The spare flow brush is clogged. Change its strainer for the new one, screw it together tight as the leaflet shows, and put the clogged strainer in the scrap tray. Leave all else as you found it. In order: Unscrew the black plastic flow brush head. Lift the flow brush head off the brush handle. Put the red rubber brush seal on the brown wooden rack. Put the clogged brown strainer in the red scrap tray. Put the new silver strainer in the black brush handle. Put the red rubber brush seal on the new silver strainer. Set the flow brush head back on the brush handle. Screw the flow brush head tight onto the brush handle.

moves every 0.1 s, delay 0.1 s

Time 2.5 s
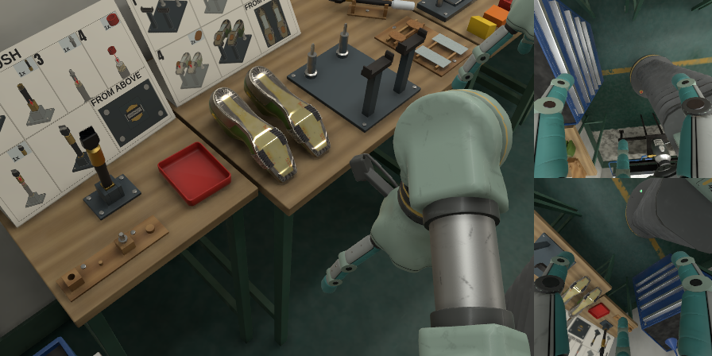C552 R584631391501600500456500410142t500418647i571541647m429541647e628600438 L533644320500600501544499590142t500582647i571459647m429459647e538606252

L502498499 B542519491
B546520490
B549521490
B552523490
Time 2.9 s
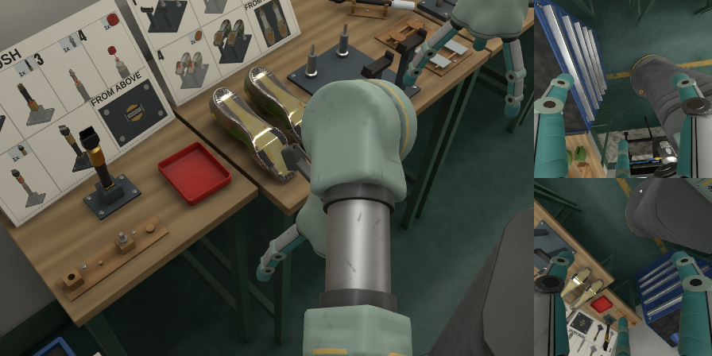C552 R563631393501600500454500411142t500418647i571541647m429541647e606600440 L510644324500600501547499589142t500582647i571459647m429459647e511606257

B554524490
B556524489
B557524489
B557525489
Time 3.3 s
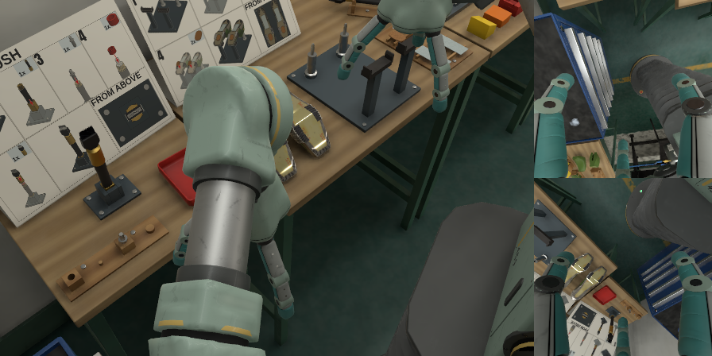C552 R540631397501600500451500413142t500418647i571541647m429541647e585600443 L485644330500600501549499587142t500582647i571459647m429459647e483606263

B557525489
B557524488
B556524489
B554523490
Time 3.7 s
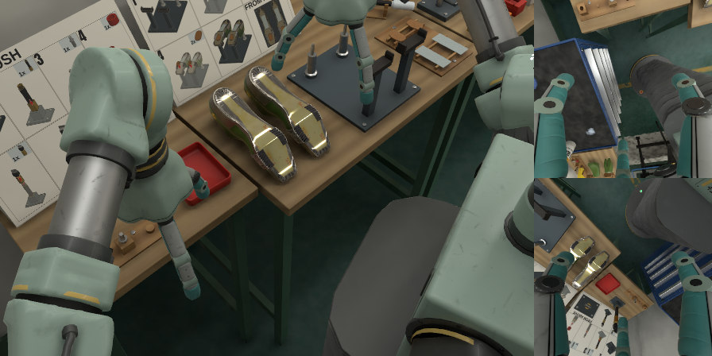C552 R519631402501600500448500414142t500418647i571541647m429541647e568600445 L462644336500600501552499585142t500582647i571459647m429459647e462606268

B551522490
B548521490
B545520491
B541518492
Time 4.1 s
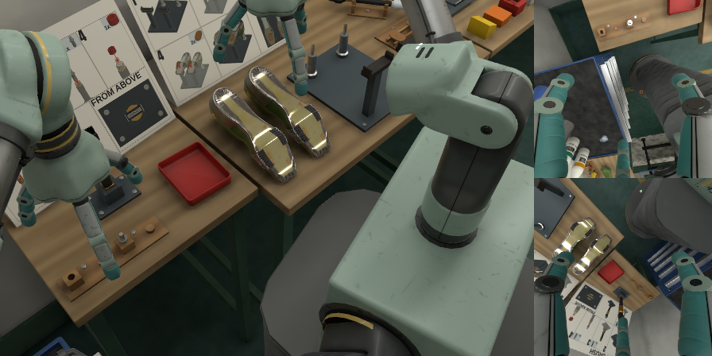C552 R498631407501600500446500416142t500418647i571541647m429541647e548600449 L439644343500600501554499584142t500582647i571459647m429459647e436606275

B537516493
B532514494
B527512494
B522510495
